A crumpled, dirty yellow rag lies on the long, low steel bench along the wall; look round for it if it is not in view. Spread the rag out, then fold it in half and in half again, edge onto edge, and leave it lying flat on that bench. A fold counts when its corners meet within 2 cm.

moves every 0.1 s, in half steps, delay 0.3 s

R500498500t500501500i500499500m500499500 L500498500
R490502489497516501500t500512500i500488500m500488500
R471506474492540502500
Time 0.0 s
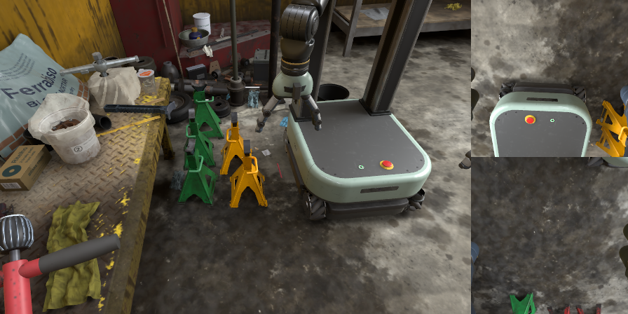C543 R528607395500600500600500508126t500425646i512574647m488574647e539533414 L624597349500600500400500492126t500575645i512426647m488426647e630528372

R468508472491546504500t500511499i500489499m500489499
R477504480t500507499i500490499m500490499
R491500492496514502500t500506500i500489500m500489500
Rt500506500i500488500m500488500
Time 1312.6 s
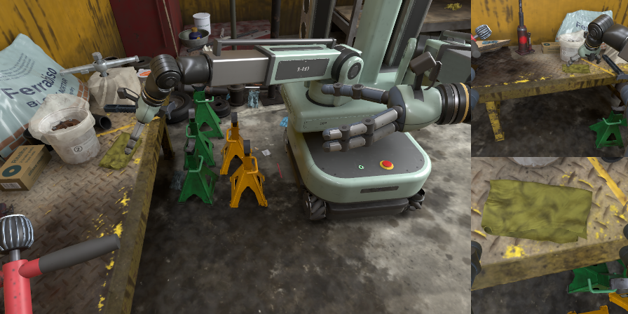C543 R421622415443581516507486599126t500427646i512574646m488574646e477578417 L536566348404518520520500598126t500575645i512426647m488426647e605562358

R520472489
R514480492501500503500
hold
hold
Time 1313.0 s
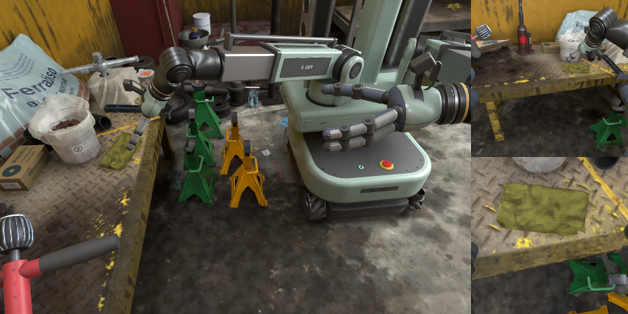C543 R426615411439578516507485599126t500425645i512574646m488574646e484573414 L536566348404518520520500598126t500575645i512426647m488426647e605562358

hold
hold
R500498500t500512500i500488500m500488500
R498498499
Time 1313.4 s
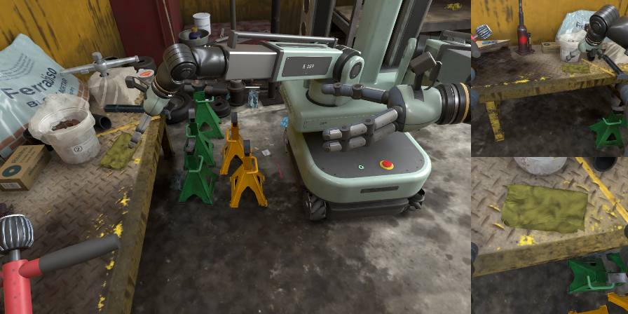C543 R428612410438577517508485599126t500425645i512574646m488574646e486572414 L536566348404518520520500598126t500575645i512426647m488426647e605562358

R494502499502498497500t500511500i500489500m500489500
R489506496504496493500t500508500i500489500m500489500
R484510495506494490500t500507500i500489500m500489500
R481512493506492490500t500506500i500489500m500489500
R481512493506492490500t500506500i500489500m500489500
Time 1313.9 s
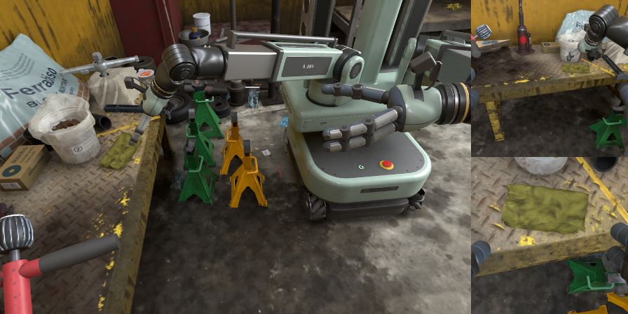C543 R427613410439577517507484598107t500437646i512561647m488561647e485572413 L536566348404518520520500598126t500575645i512426647m488426647e605562358

R483512493508492491500t500506500i500489500m500489500
R483514493509492489500t500507500i500489500m500489500
R483514493507492488500t500508500i500489500m500488500
R483514493507492488500t500509500i500488500m500488500
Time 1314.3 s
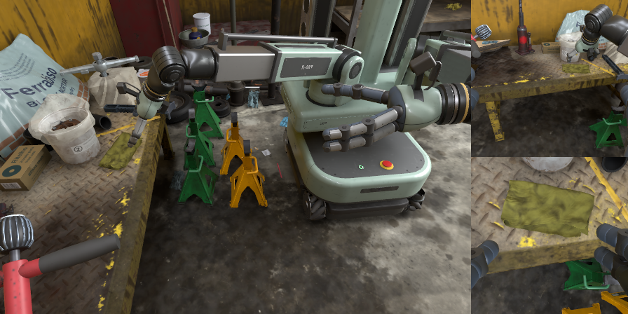C543 R424615409443580517502480598086t500445646i512548647m488548647e480572412 L536566348404518520520500598126t500575645i512426647m488426647e605562358

R485512494506492490500t500509500i500488500m500488500
R484512495506492490500t500509500i500488500m500488500
R484514495506492490500t500510500i500487500m500488500
R485514494506492490500t500512500i500487500m500487500
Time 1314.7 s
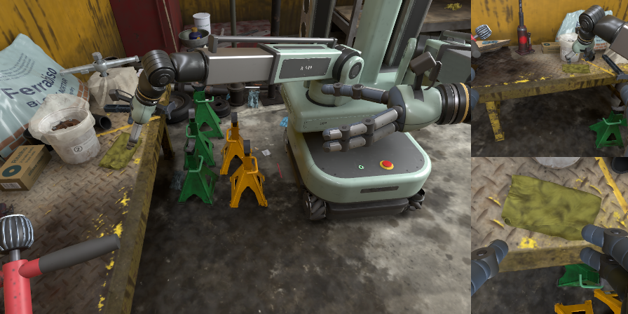C543 R421618408448583518496476597063t500454646i512535647m488534647e474573410 L536566348404518520520500598126t500575645i512426647m488426647e605562358

R485514494507492488500t500512500i500488500m500489500
R487514495507492488500t500513499i500494499m500494499
R487514495507492488500t500513499i500496499m500496499
R487516495506492490500t500507500
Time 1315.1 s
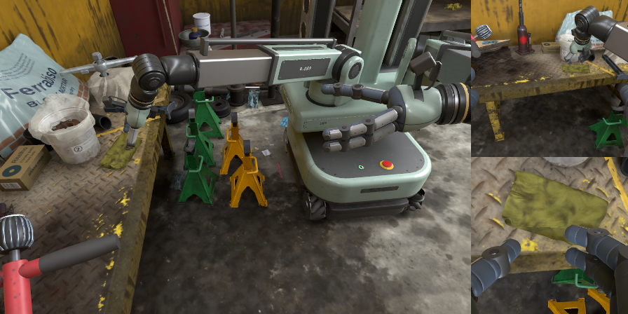C543 R419621407452586519490473596036t500467646i512520647m488520647e469574408 L536566348404518520520500598126t500575645i512426647m488426647e605562358

R488516493506492490500t500505498i500494498m500493498
R488516493506492490500t500504500i500499500m500499500
R488514493506494490500t500506498i500497499m500498499
R487514495503496488500t500513495i500492497m500493497
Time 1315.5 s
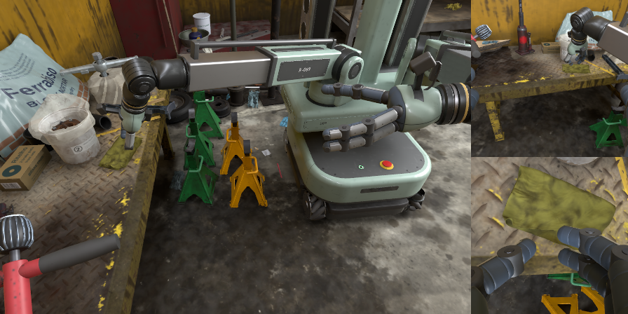C543 R416624406457588521483470594019t500479646i512515646m488515646e464575406 L536566348404518520520500598126t500575645i512426647m488426647e605562358

R487516495499498486500t500501500i500500501m500500501
R489516496497500485500t500505499i500496499m500495499
R489518496496500486500t500495503i500506502m500505502
R489516496496502486500t500497502
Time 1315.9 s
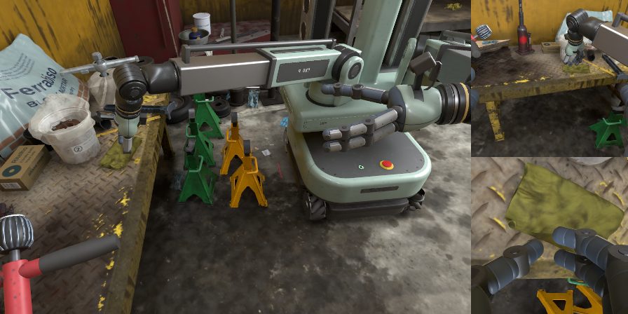C543 R414627405463590522478469592004t500488642i512509644m488510644e459576404 L536566348404518520520500598126t500575645i512426647m488426647e605562358

R490516497496502486500
R493514496496502486500m500503501
R493512496497500489500
R497508498498500492500
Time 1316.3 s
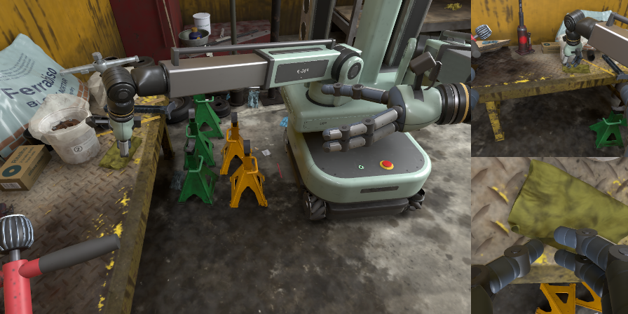C543 R412631404471593520476472593010t500485645i512513646m488512646e453578404 L536566348404518520520500598126t500575645i512426647m488426647e605562358

hold
hold
hold
Rt500503500i500490498m500494500
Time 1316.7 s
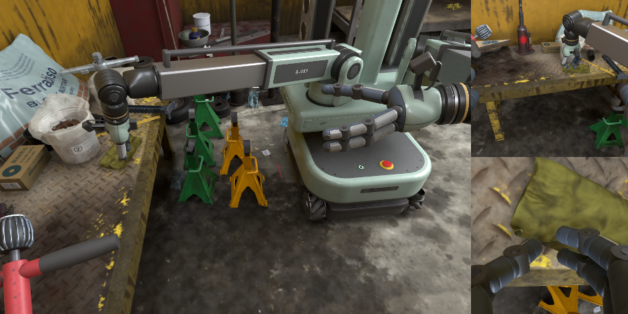C543 R411633404477595519475475594012t500485645i512514646m488514646e448579404 L536566348404518520520500598126t500575645i512426647m488426647e605562358

Ri500487495
Ri500488496
hold
hold
hold
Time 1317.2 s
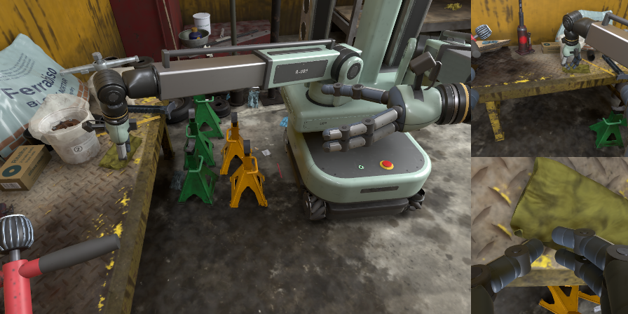C543 R411633404477596519475476594006t500487645i512507645m488511647e447579404 L536566348404518520520500598126t500575645i512426647m488426647e605562358

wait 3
R501504498503496499500
R499512497507494500500
R499518497510490499500
R501520498510490499500
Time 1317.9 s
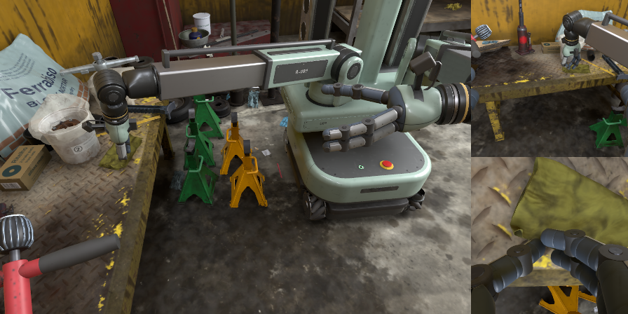C543 R411633404477596519475476594000t500488645i512501642m488508646e447579404 L536566348404518520520500598126t500575645i512426647m488426647e605562358

R500516500508492498500
R501512498
R501510498
R501510498
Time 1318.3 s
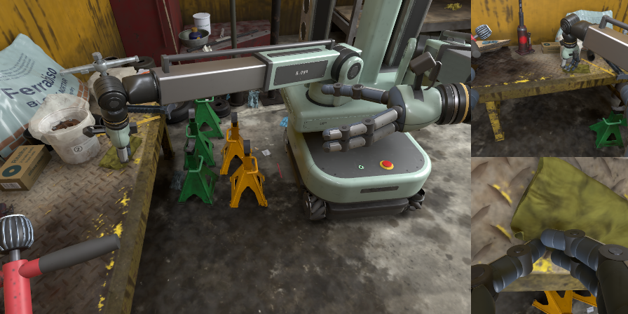C543 R411636404477595522470472591000t500488645i512501642m488508646e447582402 L536566348404518520520500598126t500575645i512426647m488426647e605562358

hold
Rt500499501
Rt500497502
Rt500496503
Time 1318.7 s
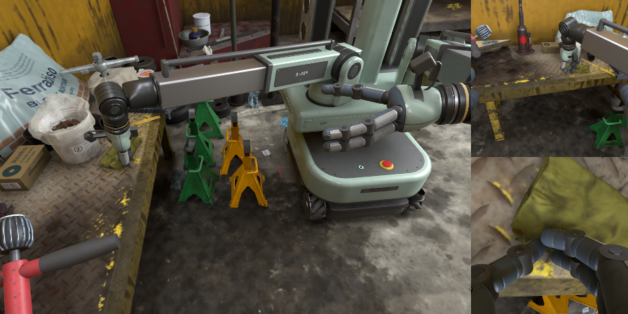C543 R411638403477594523468470590000t500488645i512501642m488508646e447584401 L536566348404518520520500598126t500575645i512426647m488426647e605562358

Rt500494504
Rt500492504
R501504503t500491503
R501506505t500490502
R501506505t500490501
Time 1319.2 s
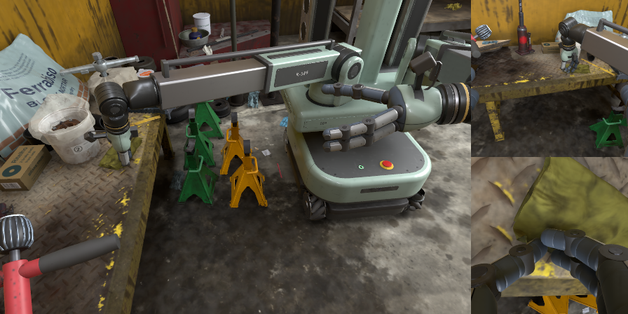C543 R411638403477594523468470590000t500489646i512501642m488508646e447584401 L536566348404518520520500598126t500575645i512426647m488426647e605562358

R503506506
R505506507t500492501
R504506509t500494501
Rt500497502
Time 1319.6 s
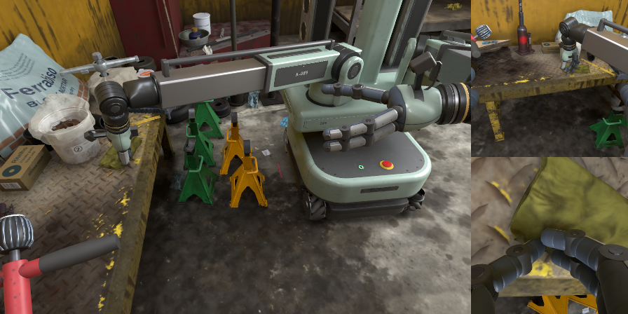C543 R411638404477594523468470590001t500487645i512501642m488508646e447584402 L536566348404518520520500598126t500575645i512426647m488426647e605562358

Rt500500503
Rt500503503
Rt500504503
Rt500503503
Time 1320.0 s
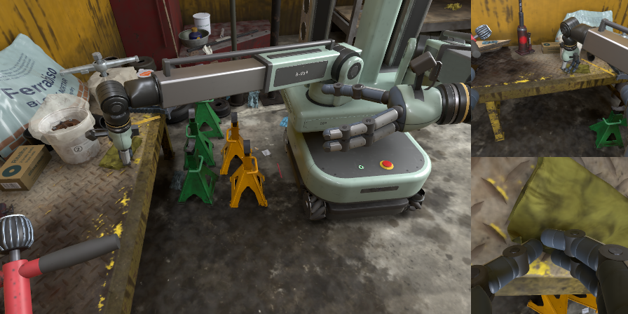C543 R411638405477595523468470590002t500486645i512501642m488508646e447584403 L536566348404518520520500598126t500575645i512426647m488426647e605562358

Rt500499502
R501504503t500493501
Rt500489499
R501504503496502500500t500491498
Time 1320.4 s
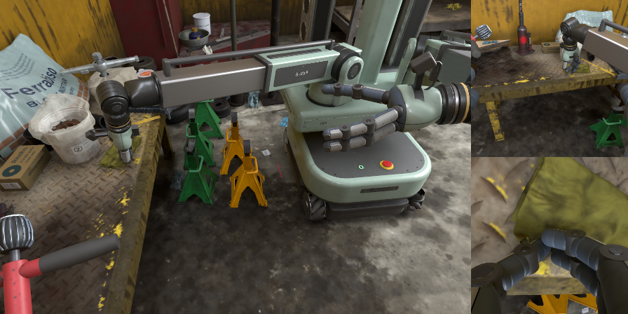C543 R411638405477595523468470590000t500493647i512502642m488508646e447584403 L536566348404518520520500598126t500575645i512426647m488426647e605562358

R503504502490502501500t500491497
R502502504486502504500t500490499
R502500504486502504500t500491501
R501500503484504504500t500494505
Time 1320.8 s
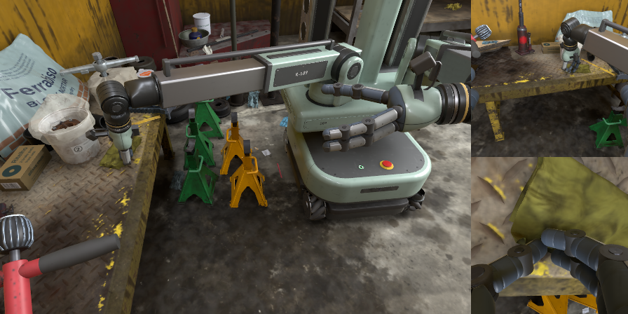C543 R411639405477595522469471590000t500489643i512501642m488508646e447584403 L536566348404518520520500598126t500575645i512426647m488426647e605562358

R501500503484504504500t500502505
R502502501
hold
R501506503497500501500
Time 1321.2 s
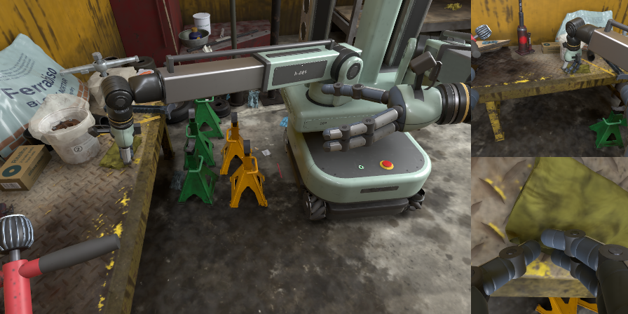C543 R412639405475596514471478593004t500484643i512501642m488508646e449584407 L536566348404518520520500598126t500575645i512426647m488426647e605562358

Rt500498501
hold
hold
Rm500510500
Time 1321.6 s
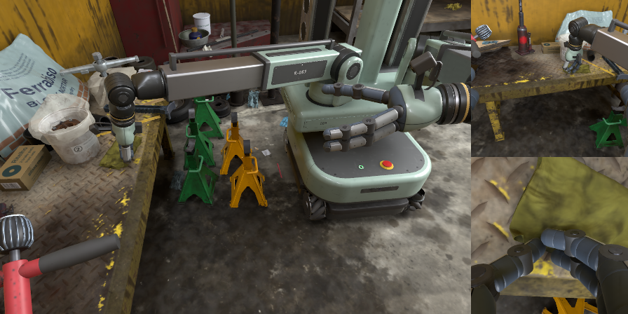C543 R412638405474596510471482594000t500488646i512501642m488508646e450583410 L536566348404518520520500598126t500575645i512426647m488426647e605562358

hold
Rm500510500
hold
hold
hold
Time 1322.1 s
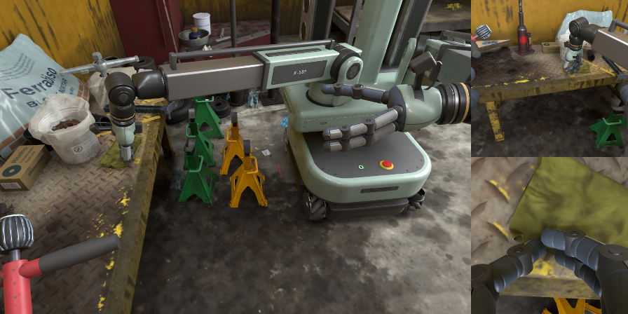C543 R412638405474596510471483594003t500488646i512501642m488514646e450583410 L536566348404518520520500598126t500575645i512426647m488426647e605562358

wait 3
R500506504500508500500
R500506504497514501500
R500506504496518502500
R500506504495518501500
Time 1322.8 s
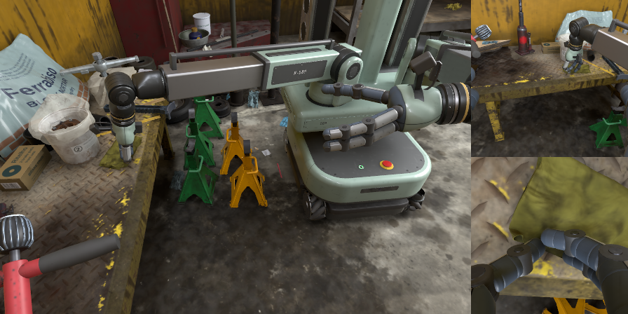C543 R412638405474596510471483594006t500487646i512501642m488520647e450583410 L536566348404518520520500598126t500575645i512426647m488426647e605562358

R500506504495518501500
R501506503495518501500
hold
R499506502499508502500
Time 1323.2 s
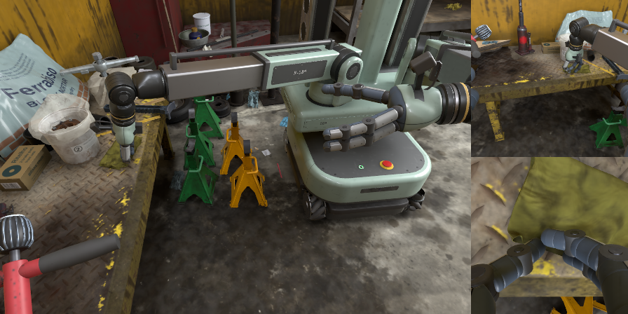C543 R412639405474596510479485597006t500488645i512501642m488520647e450583410 L536566348404518520520500598126t500575645i512426647m488426647e605562358

hold
hold
hold
Rm500510500
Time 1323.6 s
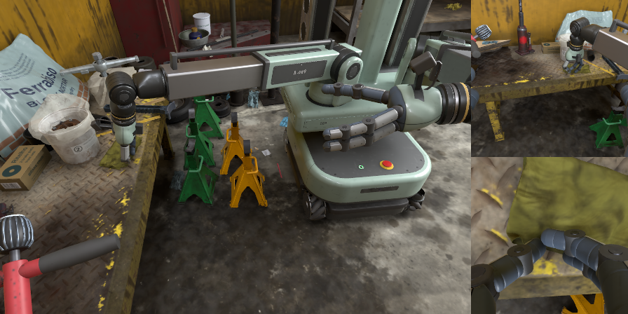C543 R412639405474596509486487598005t500488645i512501642m488520647e450583411 L536566348404518520520500598126t500575645i512426647m488426647e605562358

Rm500513501
Rm500513501
Rm500513500
hold
hold
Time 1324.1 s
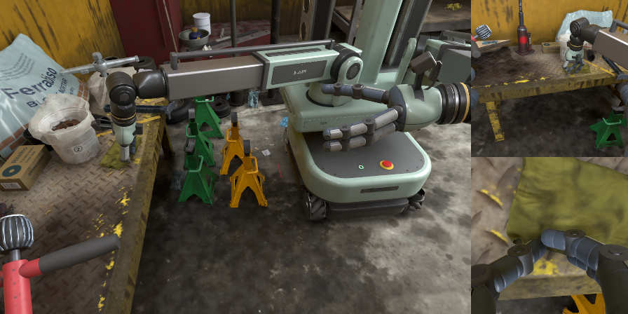C543 R412639405474596509487487598008t500488645i512501642m488526647e450583411 L536566348404518520520500598126t500575645i512426647m488426647e605562358

hold
hold
hold
R498500503
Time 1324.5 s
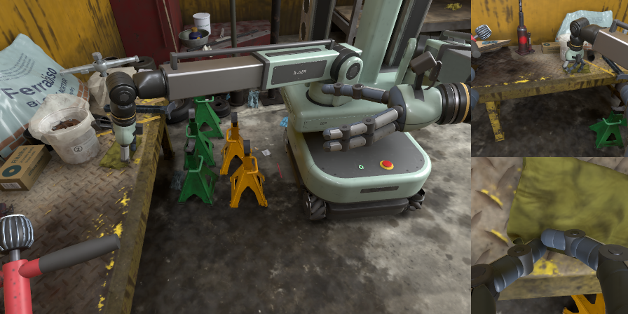C543 R412639405474596509487487598014t500488645i512501642m488538647e450583411 L536566348404518520520500598126t500575645i512426647m488426647e605562358

R498496503
R499492502
R499488502
R500484500
R502480501
R502476501
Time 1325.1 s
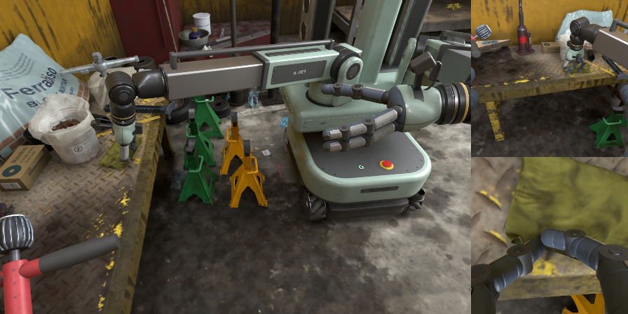C543 R412638405474596509487487598016t500487646i512501642m488539647e450583411 L536566348404518520520500598126t500575645i512426647m488426647e605562358

R502476501
hold
hold
hold
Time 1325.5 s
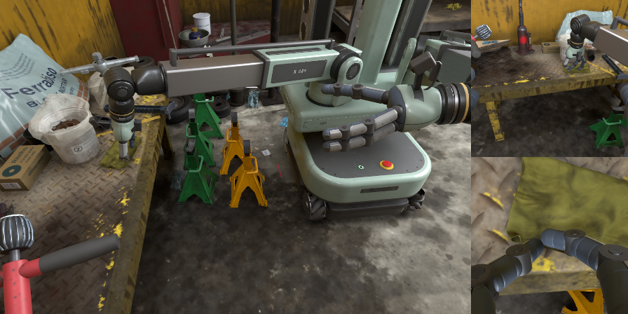C543 R412635406474596509487487598017t500486646i512501642m488539647e450581411 L536566348404518520520500598126t500575645i512426647m488426647e605562358

R500496500
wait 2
R502496501499502502500t500484499i500528505m500490500
R502496501498504503500t500474499i500535505m500502500
R501496503498506503500t500465499i500543504m500516499
R501496503498506503500t500463500i500540502m500528500
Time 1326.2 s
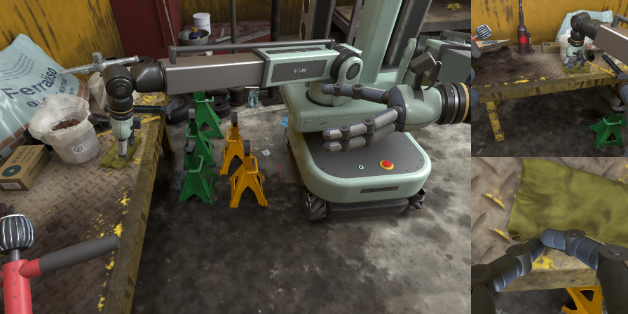C543 R412634406474596509487487598017t500486646i512501642m488539647e450579411 L536566348404518520520500598126t500575645i512426647m488426647e605562358

R501496503498508503500t500474499i500532499m500524499
R501496503498508503500t500483499
R499496502500508504500t500492499
R499496502500508504500m500502500
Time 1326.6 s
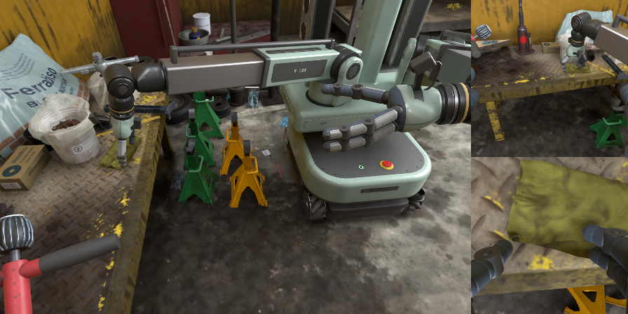C543 R412634406473596509490488599079t500451646i512544648m488550647e451579411 L536566348404518520520500598126t500575645i512426647m488426647e605562358

R499496502498506503500
R501496503497506505500t500501500i500501500
R500496504497506505500t500501500
R501496503497508505500
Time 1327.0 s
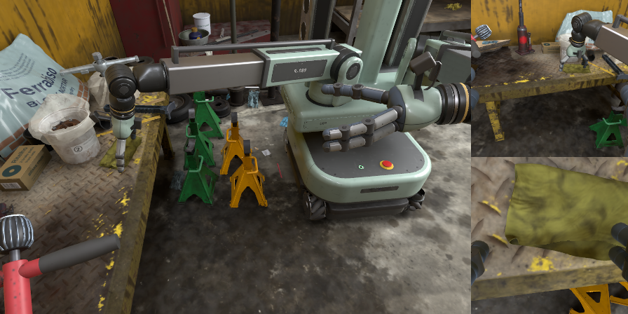C543 R412634406471595510495488599112t500435646i512563647m488564646e451579411 L536566348404518520520500598126t500575645i512426647m488426647e605562358

R501496503498508503500
R501496503498508503500
R501496503500506504500
R501496503500508504500
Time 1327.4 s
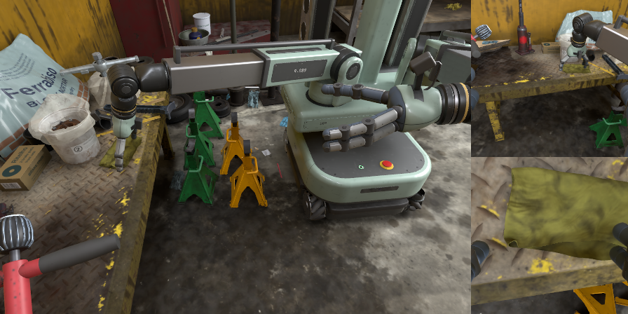C543 R411634407469595509499490599112t500435646i512564647m488564647e452580412 L536566348404518520520500598126t500575645i512426647m488426647e605562358

R499496502498508503500
R499496502498508503500
R499496502498506503500
R501496503498506503500
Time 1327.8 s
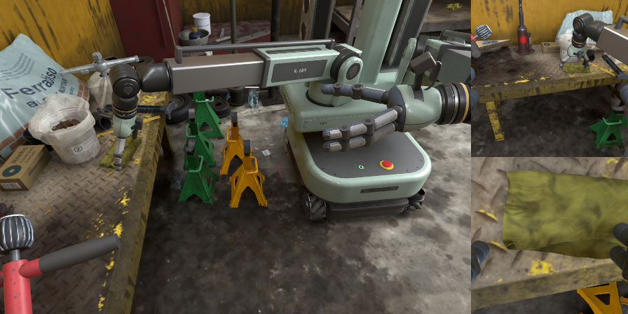C543 R411633407468594510504491599112t500435646i512564647m488564647e453580412 L536566348404518520520500598126t500575645i512426647m488426647e605562358

R501496503497506505500
R500496504497508505500
R500496504498508503500
R501498503498508503500
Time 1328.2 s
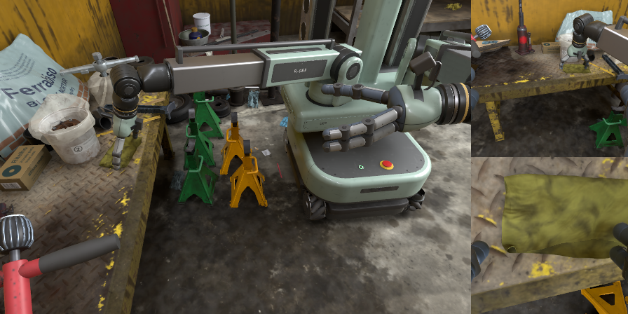C543 R411633408466594510508492599112t500435646i512564647m488564647e454580412 L536566348404518520520500598126t500575645i512426647m488426647e605562358

R501496503500508504500
R501496503500506504500
R499496502500506504500
R499496502497506505500
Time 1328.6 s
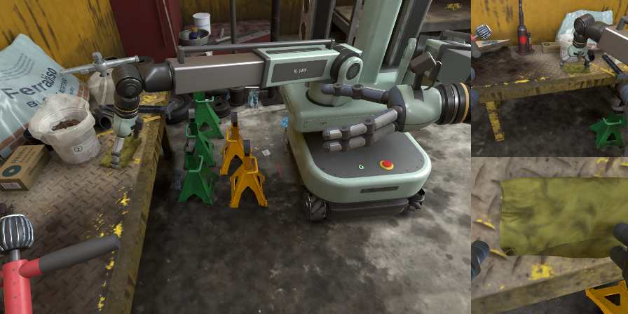C543 R411633408465593510513494599112t500435646i512564647m488564647e455580413 L536566348404518520520500598126t500575645i512426647m488426647e605562358

R501496503497508505500
R501496503498508503500
hold
hold
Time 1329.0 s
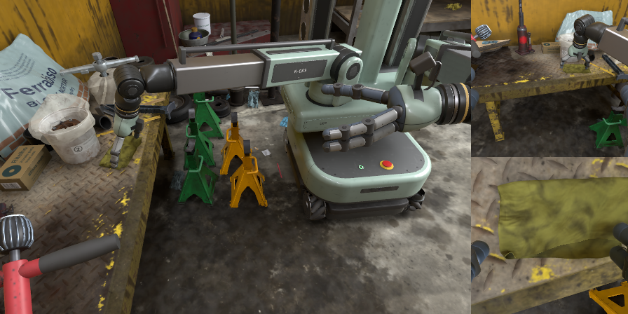C543 R410633409463592511516495598112t500435646i512564647m488564647e455581413 L536566348404518520520500598126t500575645i512426647m488426647e605562358

hold
R500502500
R501506498
R501510498
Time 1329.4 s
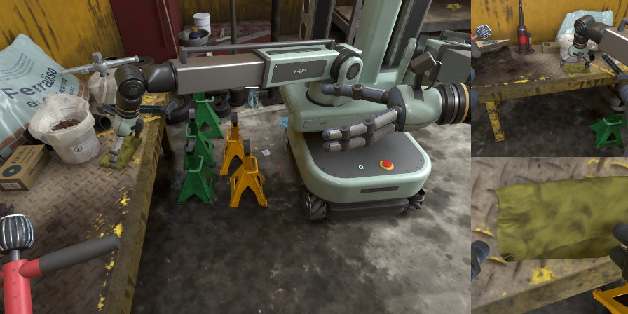C543 R410633409462592512520496598112t500435646i512564647m488564647e456581413 L536566348404518520520500598126t500575645i512426647m488426647e605562358

R501512498500498500500
R501512498
R501512498
R500510500
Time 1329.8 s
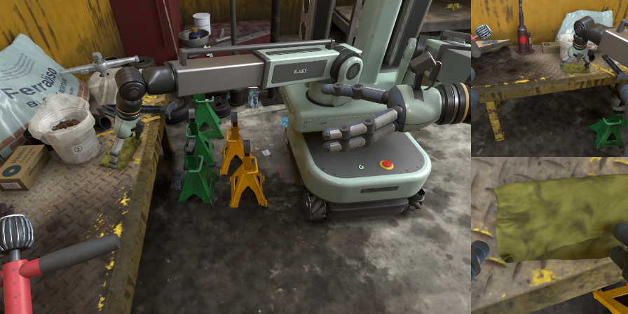C543 R410634409462592512520496598112t500435646i512564647m488564647e456582413 L536566348404518520520500598126t500575645i512426647m488426647e605562358

R500510500499500502500
R500508500
R502508501
hold
